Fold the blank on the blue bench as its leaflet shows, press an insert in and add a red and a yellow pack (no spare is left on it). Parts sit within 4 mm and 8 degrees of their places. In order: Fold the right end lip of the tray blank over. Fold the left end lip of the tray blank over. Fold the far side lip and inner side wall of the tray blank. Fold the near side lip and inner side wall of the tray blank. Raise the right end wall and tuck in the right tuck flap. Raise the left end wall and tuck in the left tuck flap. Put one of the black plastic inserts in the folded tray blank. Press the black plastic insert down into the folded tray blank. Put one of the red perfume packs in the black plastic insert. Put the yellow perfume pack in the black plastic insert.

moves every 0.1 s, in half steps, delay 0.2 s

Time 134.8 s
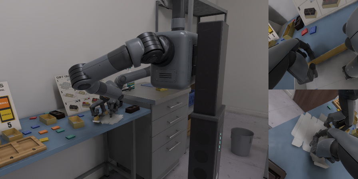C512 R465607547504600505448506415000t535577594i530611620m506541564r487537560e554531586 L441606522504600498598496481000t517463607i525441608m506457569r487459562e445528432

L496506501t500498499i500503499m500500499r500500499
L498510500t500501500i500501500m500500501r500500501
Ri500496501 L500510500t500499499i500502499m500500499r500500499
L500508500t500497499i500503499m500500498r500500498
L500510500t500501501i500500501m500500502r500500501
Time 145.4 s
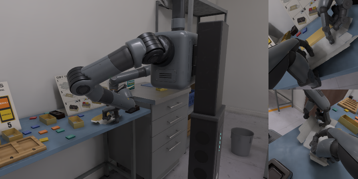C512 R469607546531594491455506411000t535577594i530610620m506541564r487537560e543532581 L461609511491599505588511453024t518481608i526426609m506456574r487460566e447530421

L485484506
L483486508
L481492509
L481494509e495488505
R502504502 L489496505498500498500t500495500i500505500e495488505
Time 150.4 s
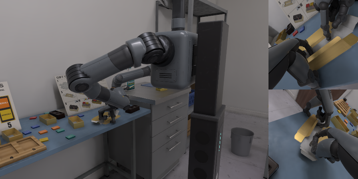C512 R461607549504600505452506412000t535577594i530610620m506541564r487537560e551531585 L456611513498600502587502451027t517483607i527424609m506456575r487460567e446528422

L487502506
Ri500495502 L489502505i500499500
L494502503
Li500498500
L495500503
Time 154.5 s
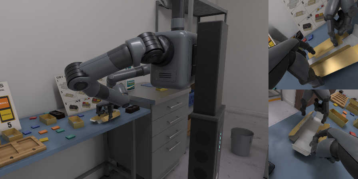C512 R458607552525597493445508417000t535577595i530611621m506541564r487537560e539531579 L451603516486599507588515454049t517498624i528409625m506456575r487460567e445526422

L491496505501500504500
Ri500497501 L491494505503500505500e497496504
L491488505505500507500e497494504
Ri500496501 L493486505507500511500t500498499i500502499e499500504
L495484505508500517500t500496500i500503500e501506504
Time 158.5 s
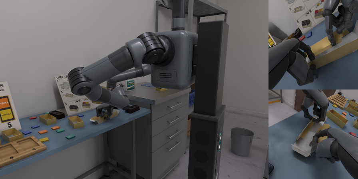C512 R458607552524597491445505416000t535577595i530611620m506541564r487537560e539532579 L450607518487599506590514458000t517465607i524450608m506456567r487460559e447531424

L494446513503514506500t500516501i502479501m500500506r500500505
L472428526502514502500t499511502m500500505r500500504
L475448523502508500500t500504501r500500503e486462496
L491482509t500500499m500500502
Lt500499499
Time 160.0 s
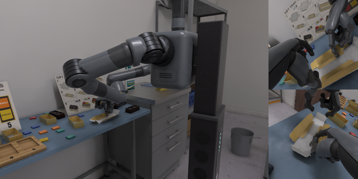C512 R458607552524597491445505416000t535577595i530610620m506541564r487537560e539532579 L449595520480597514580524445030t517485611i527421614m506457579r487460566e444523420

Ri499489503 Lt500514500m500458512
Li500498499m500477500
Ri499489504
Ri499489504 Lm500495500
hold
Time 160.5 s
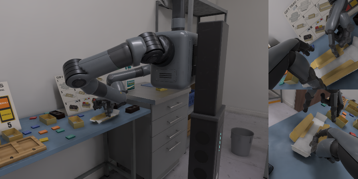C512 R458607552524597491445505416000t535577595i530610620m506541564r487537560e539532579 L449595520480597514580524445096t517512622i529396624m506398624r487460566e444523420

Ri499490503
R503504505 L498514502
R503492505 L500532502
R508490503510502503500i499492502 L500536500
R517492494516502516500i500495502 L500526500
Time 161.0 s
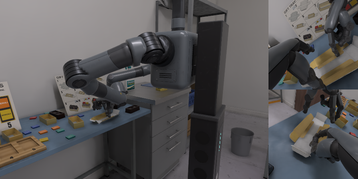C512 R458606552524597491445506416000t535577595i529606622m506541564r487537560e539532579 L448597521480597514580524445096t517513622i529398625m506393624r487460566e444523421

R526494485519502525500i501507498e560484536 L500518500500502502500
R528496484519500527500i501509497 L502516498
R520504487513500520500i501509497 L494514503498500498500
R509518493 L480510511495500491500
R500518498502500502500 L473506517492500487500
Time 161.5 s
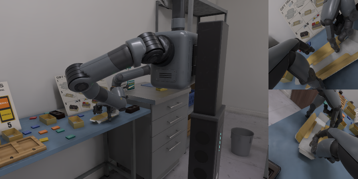C512 R462605550508600505443508418000t535577595i529607622m506541564r487537560e551528586 L449603521480597514580524444096t517513622i529398625m506393624r487460566e445527422

R500512500 L476506515490500486500e491482519
L482508514486500482500e489478519
L487514508483500475500t500497501i500499500m500504500e491480521
L493510505489494478500i500498499m500503500e495490520
L501502504498484488500t500496501i500499500m500504500
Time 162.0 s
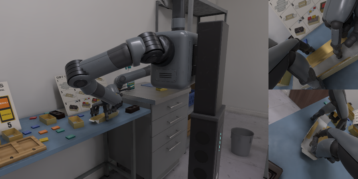C512 R463607550505600505442507418000t535577595i530611620m506541564r487537560e553529586 L444606524494600504582507443096t517513622i529398625m506393624r487460566e444524426

L504498501501480492500t500498501i500501500
Ri500498500 L502494498503478494500t500497501
L501490496503476494500i500503500m500502500
Ri500498501 L501492494503472494500i500501500m500501500
Ri500497501 L501494494505468493500t500497501i500501501m500502501
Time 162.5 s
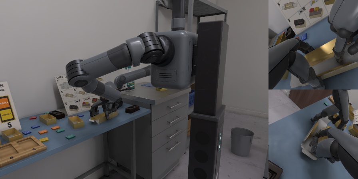C512 R463607549504600505442507418000t535577595i530611620m506541564r487537560e553529586 L444606524504600502589498454095t517509623i529398625m506398624r487460566e444524428

Ri500497502 L503498494507466493500t500493502i500502501m500503501r500500499e504510503
L503498496507464493500t500499500i500501500m500501500r500500501
L505498497507464493500t500497501i500503500m500502500r500500499
L506498499507464493500t500495501i500504500m500504500r500500497
L508498499509464493500t500492502i500505501m500505500
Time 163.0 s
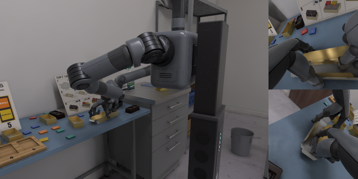C512 R462607549504600505443506418000t535577595i530610621m506541564r487537560e553529586 L445604523509599510599492486087t517504624i528401625m506400625r487460567e445527429

L508498499509464495500t500494501i500503501r500500499
L508498501509468495500t500501500i500499500m500499500r500500501e507514511
Ri500498500 L506500503505476497500t500506499i500496499m500496500r500500503
L504502503t501508498i500496499
L502508502t501507498i500496499
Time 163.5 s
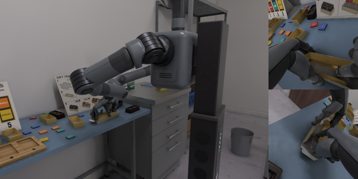C512 R462607549504600505443506418000t535577595i530610621m506541564r487537560e553529586 L447603524510597521598487516079t516499626i528404626m506403625r487460564e447532430

L500514500
Ri500497501 L498514500
hold
R502494502i500496502 L500510500500500498500i500501500
R500472502 Lt500499500m500499500
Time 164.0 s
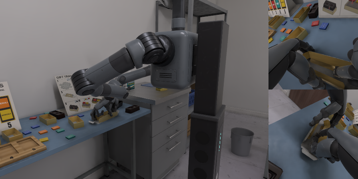C512 R463607549504600505442507419000t535577595i530611620m506541564r487537560e553529586 L447604524508597521597487519091t517507623i529400625m506401624r487460567e448533431

R498462502500508498500i500498501
R500472502496524499500i500502499 Lm500498501
R500484502494534499500
R500490502494536499500
R500490502492536501500i500501500 Lm500498501
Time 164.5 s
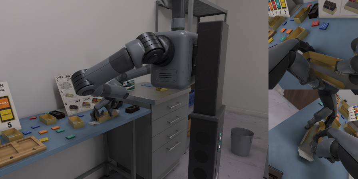C512 R463600549506600503434506425000t535577595i529608621m506541564r487537560e555527588 L447604524508597521597488519089t517506623i528401625m506401624r487460567e448534431

R499490504492536501500
R502490502494536501500 Lm500498501
R502490502494536499500e524502503
R502492502492536499500e524502503
R502492502492538501500 Lm500498501
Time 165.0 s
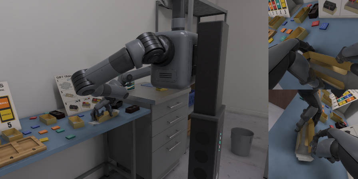C512 R463597549505600495413502452000t535577595i529610621m506541564r487537560e563528589 L447604524508597521597488519090t517506623i528401625m506400624r487460567e448534431

R501492504494538501500
R504490503494536501500 Lm500497501
R506492503494536499500
R505494505492536499500
R506496503492536501500
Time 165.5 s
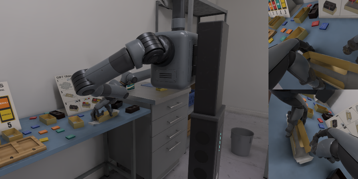C512 R464594550501599487401499484000t535577595i529610621m506541564r487537560e570530589 L447604524508597521597488519090t517506623i528401625m506400625r487460567e448534431

R506498503494536501500
R504500503496528499500
hold
hold
hold
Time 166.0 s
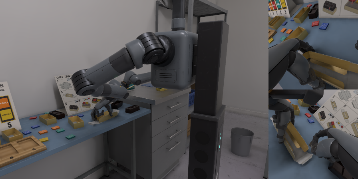C512 R465593551497598482401499514000t535577595i529610621m506541564r487537560e576536586 L447604524508597521597488519090t517506623i528400625m506400625r487460567e448534431

hold
hold
Lm500496500
R498502500
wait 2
R498502502
Rt500498503m500499501
Rt498483516i500499501m500498514
Rt492449531i500498502m500514543r500501502
Rt488426526i500497502m500548556r500502504
Rt486437513i500497502m500559543r500502506
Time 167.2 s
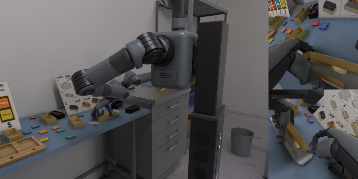C512 R465593551497598482401499513000t535573599i529610621m506539568r487537560e575537586 L447604524508597521597488519090t517506623i528400625m506400625r487460567e448534432

Rt488460499m500547517
Rt492477495m500522502r500501503
Rt496487496m500514499
Rr500501501
hold
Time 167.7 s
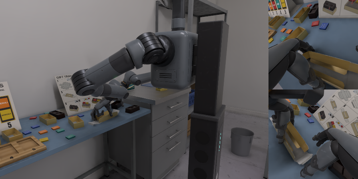C512 R465593551497598482401499513090t518495624i529605624m506598625r487539566e575537586 L447604524508597521597488519090t517506623i528400625m506400625r487460567e448534432

hold
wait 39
Lm500497500
hold
hold
L498510498m500497501
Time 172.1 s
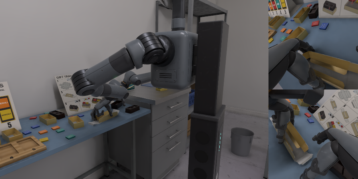C512 R465593551497598482401499513096t517487622i529605624m506607624r487540567e575537586 L447604524508597521597488519090t517506623i528400625m506400625r487460567e448534432

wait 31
Lm500497500
hold
hold
hold
hold
hold
hold
Lm500497501
hold
hold
hold
hold
hold
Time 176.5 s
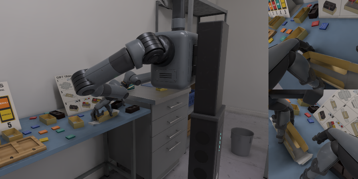C512 R465593551497598482401499513096t517487622i529605624m506607624r487540567e575537586 L447604524508597521597488519090t517506623i528400625m506400624r487460567e448534431

hold
hold
hold
hold
hold
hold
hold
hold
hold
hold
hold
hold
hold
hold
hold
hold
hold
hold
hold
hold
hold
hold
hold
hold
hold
Lm500497500
hold
hold
hold
hold
hold
Lm500497501
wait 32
R489500492492510503500t500512502i499494501m500494500
R480498483485520508500t500518502i499489501m500488500
R475502478481522509500t500517501i499490500m500488500
R474506480481522509500t500513500i499493499m500488500 Lm500497500
R474508480481524509500t500512500i499493499m500488500
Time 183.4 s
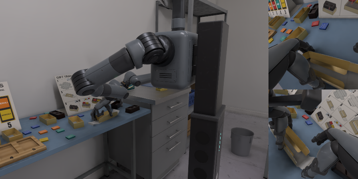C512 R462593548491597475403497522080t517500624i528595626m506598624r487540567e576540584 L447604524508597521597488519090t517506623i528400625m506400625r487460567e448534431

R475510478483524510500t500515500i499489500m500488500
R474510480483522510500t500515500i499489500m500488500
R476512481481522507500t500511500i499489500m500488500
R478518483481524507500t500503500i499488500m500488500
R482524483483522510500t500501500i499488500m500489500
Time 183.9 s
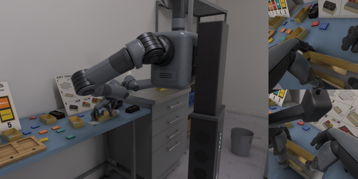C512 R455594542477590462410495543043t517521624i527581625m506580625r487540567e576551576 L447604524508597521597488519090t517506623i528400625m506400624r487460567e448534431

R489528490491514507500t500501500i499494500m500495500e504526468 Lm500497501
R494530497t500503500i499494500m500495500
R498528500t500503500
R498524500t500506500i499494500m500495500
R494514501t500504500i499493500m500495500
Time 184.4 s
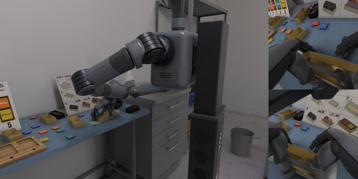C512 R451601540467584457416495555026t517525624i525568625m506567625r487540567e576559567 L447604524508597521597488519090t517506623i528400625m506400625r487460567e448534431

R491506505t500504500i499493500m500495500
R491500505t500504500i499493499m500495500
R493500505t500505500i499493499m500495500
Rt500505500i499493500m500495500
R496502501t500505500i500499500m500495500
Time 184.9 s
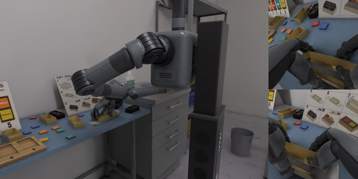C512 R450603540467584457416495555011t517531624i524558625m506560625r487540567e575560566 L447604524508597521597488519090t517506623i528400625m506400625r487460567e448534431

Rt500500499m500495500
Rt500505498i500494498m500498499
Rt501515495i499488496m500494496r500500498
Rt503525490i499484494m500490493r500500497
Rt504525489i499485494m500489494
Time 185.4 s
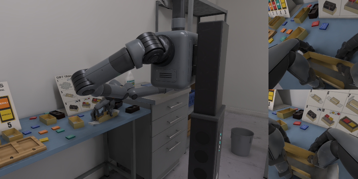C512 R449603541467584457416495555002t517535623i524554625m506554624r487540567e575560566 L447604524508597521597488519090t517506623i528400625m506400625r487460567e448534431

R500500500t503518493i499489496m500493497
R502500498t501505498i500496498m500498499r500500501
R506500497t500499500i500500499m500501500
R506500497t500499500i500501500m500501500
R506494499t500501500i500499500r500500501
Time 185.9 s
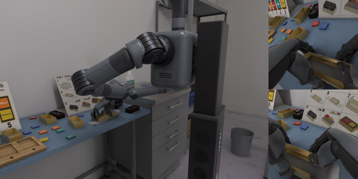C512 R450603540467584457416495555000t517538622i524552625m506552623r487540565e575560566 L447604524508597521597488519090t517506623i528400625m506400625r487460567e448534431

R504476501t499500500i500499500
R502462500t500497500i500502499m500503500
R500472500t500488500i501513500m500513500
Rt501486501i502517500m500514501r500500501 Lm500498500
R498500500t500491501i501511500
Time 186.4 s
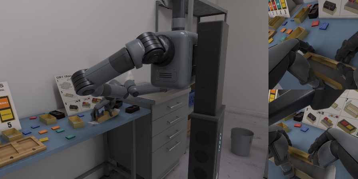C512 R451597540467584457416495555003t516535623i524555624m506555623r487540566e576559567 L447604524508597521597488519090t517506623i528400625m506399625r487460567e448534431

Rt500498501
Rt500501500
Rt500501500m500501500 Lm500498501
R507494507507492495500t500494500i501506500m500507500 L498510498501502496500
R518484515516482490500t500488500i501512500m500512500
R526484520520478487500t500483500i502516500m500516500 L498510498501502496500
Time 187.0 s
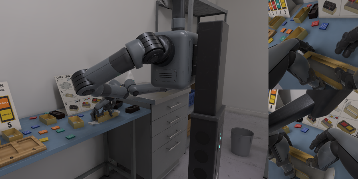C512 R451597540467584457416495555026t517525624i525568624m506568624r487540567e576558568 L447604524508597521597488519090t517506623i528400625m506399624r487460567e448534431

R528490520522476485500t500482500i502517500m500517500 L498510498501504496500m500498501
R530496520522476485500t500482500i502517500m500518500
R530498520522476487500t500487500i501512500
R530504520522476485500m500507500 L500510498
R528508520522478487500e494460527
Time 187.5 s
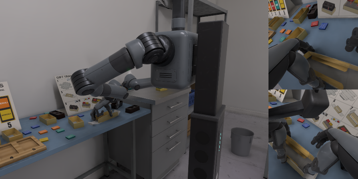C512 R459594544484594469407497537070t517504624i528591625m506590624r487540567e576548579 L447604524508597521598488517090t517506623i528400625m506400625r487460567e448533431

R518508513516484490500e497472520
R507504505
hold
hold
R500512502500500502500
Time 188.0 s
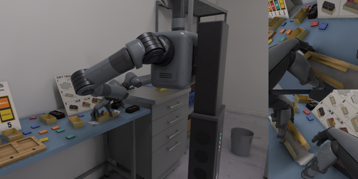C512 R466596548497598482402501521084t517496624i528597625m506597624r487540567e576540584 L447604524508597521598488517090t517506623i528400625m506400625r487460567e448533431

R500524502499500504500
R500534500
R502534498
R511524493
R518510488
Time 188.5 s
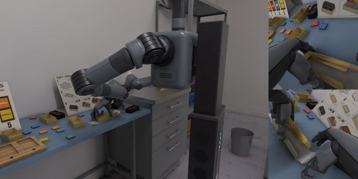C512 R466600549496598482402500521084t517496624i528597625m506597624r487540567e577542583 L447604524508597521598488517090t517506623i528400625m506400625r487460567e448533431

R518500484
R515500482
R507500481
R503502480500500500500
R502502486
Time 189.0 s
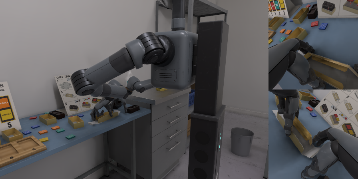C512 R470603545496598482402499521084t517496624i528597625m506597624r487540567e580544581 L447604524508597521598488517090t517506623i528400625m506400625r487460567e448533431

hold
Lm500497500
R497500504
R489500519
R481500532 Lm500498500
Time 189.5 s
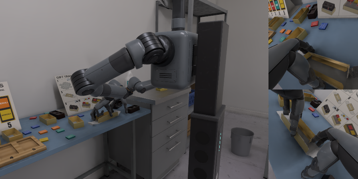C512 R471603542495598482402499521084t517496624i528597625m506597624r487540567e580545580 L447604524508597521598488517090t517506623i528400625m506400625r487460567e448533431

R470502524
R461502505
R462502485492502499500
R466504469484502496500 Lm500498501
R467504463480504495500
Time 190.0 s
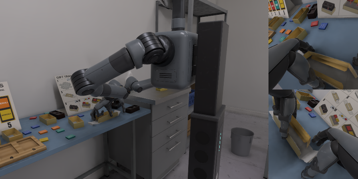C512 R465603547495598482402499521084t517496624i528597625m506597624r487540567e576545581 L447604524508597521598488517090t517506623i528400625m506399624r487460567e448533431

R469504463482502496500t500501500i500497500m500497500e465506491 Lm500498501
R481502479490498497500i500499500m500499500
R491502495496494497500t500505501i500497501m500497500r500500498
R495502503498488498500t500503500i500496500m500496500r500500501
R493500507500486498500t500506500i499492500m500495500r500500501
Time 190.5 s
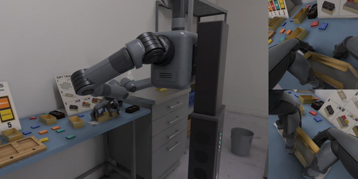C512 R457603538499595469403506522082t517497624i528595625m506596624r487540567e567547579 L447604524509597521598488517090t517506623i528400625m506400624r487460567e448533431

R489500507500488500500t500508499i499492499m500495500r500500501
R487500504500490498500t500509499m500493500
R486500502t500508499i500495500m500495500
R486500498500498498500t500504500i500496500m500495500
R490500497500498498500t500501500i500498500m500499500 Lm500498501
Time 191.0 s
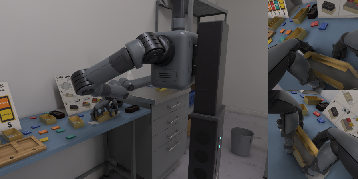C512 R456604539504595468401508512064t517507624i527586624m506589624r487540567e563543581 L447604524508597521598488517090t517506623i528400625m506400624r487460567e448533431

R494500499500496500500t500505500i500497500m500497500r500500499
Rt500501500i500499500r500500499
Rm500499500r500499500
R505494505500506500500t500497500i500502500m500502500r500500501
R513484512500510500500m500502500
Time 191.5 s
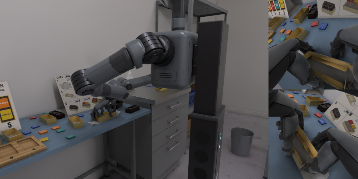C512 R454603539505595469401508509053t517513623i527582624m506583625r487540566e561543581 L447604524508597521598488517090t517506623i528400625m506400625r487460567e448533431

R514466514500504498500t500497500i500503500m500502500
R512454514500494500500t500503500i500497500m500497500
R509462511501482508500t500510500i499491500m500491500
R509480507500476516500t500513500i499488500m500488500
R509490507499474520500t500511500i499488500m500488500
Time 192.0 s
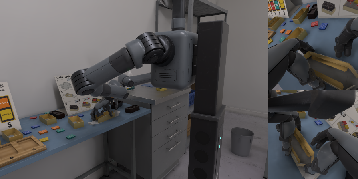C512 R457597542504595469401508511058t517510623i527584624m506585625r487540567e564540583 L447604524508597521598488517090t517506623i528400625m506400625r487460567e448533431

R511496510501474522500t500501500i500499500m500499500r500500499
R513498510501474522500t500504499i500498499m500498499r500500498 Lm500498500
R515500508499472520500t500502500i500498500m500496500r500500499
R513500508499472520500t500503500m500495500
R513498510499474522500t500499500i500501500m500501500r500500501
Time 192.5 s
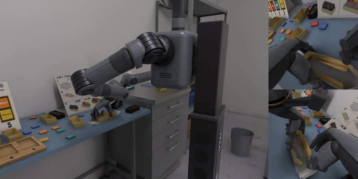C512 R460593544494595470401490487035t517521623i526572624m506574624r487540566e572535587 L447604524508597521598488517090t517506623i528400625m506400625r487460567e448533431

R514500512499474522500t500505500i500498500m500499500r500500499
R514502512501474520500t500501500i500499500r500500501
R513502512501474520500t500501500i500499500m500498500
R511502510501474520500t500505499i500497500m500496499r500500499
R513502510501472522500t500499500i500499500m500499500r500500501
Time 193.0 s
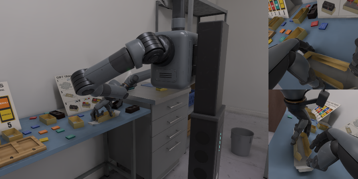C512 R464593546483593467412471464026t517526623i526569624m506569624r487540566e575528590 L447604524508597521598488517090t517506623i528400625m506400624r487460567e448533431

R513502508499472522500t500499500r500500501 Lm500499501
R513502510499472522500r500500501e510530485
R513504510501472520500i500501500m500501500
R511506510501474520500
R509510507499474520500
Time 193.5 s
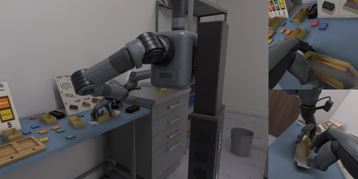C512 R468593548472588462431455444025t517526623i525568624m506568624r487540567e579534587 L447604524508597521598488517090t517506623i528400625m506400624r487460567e448533431

R505508505500484514500
hold
hold
hold
R496514501t500499500i500501500m500501500
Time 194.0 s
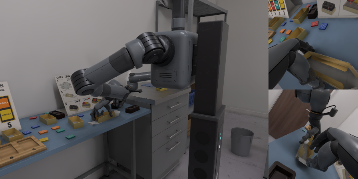C512 R470594550467584458448446433026t517525623i525568624m506568624r487540567e579539584 L447604524508597521598488517090t517506623i528400625m506400625r487460567e448533431

R494528499500498498500
R493536495503498496500i500501500
R489536490505500495500
R489530490507500495500
R489520490505500497500
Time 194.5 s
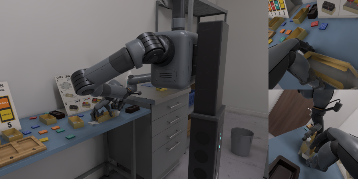C512 R469600549469585459448448432028t517525623i526569624m506569624r487540567e577542583 L447604524508597521598488517090t517506623i528400625m506400625r487460567e448533431

R491512491505500497500t500503500i500499500m500498500r500500499
R491506491505500497500t500501500m500499500
R493502491509500493500t500502500m500499500
R493498491514500490500t501506499i500497499m500497499r500500498e488474516
R491498491507500495500t501509498i500495499m500496499r500500497e488484511
